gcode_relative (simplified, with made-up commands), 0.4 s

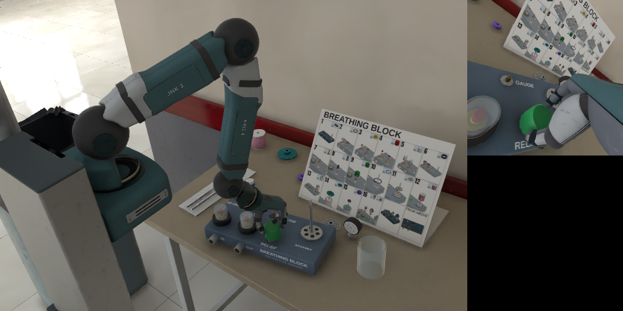R 397 -154 96, 0 0 -100, 89 -45 0, 28, tips 16 15 125, 14 74 126, 6 44 69. Base. Camera -354 -816 996, 58 61 -54, 66 -74 -12

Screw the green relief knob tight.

G91 G1 X0.0 Y0.0 Z0.0 A0.0 B0.0 C0.0 S26.1
M100 (thumb) -22.3 6.1 0.1
M100 (index) 20.2 -6.3 0.1
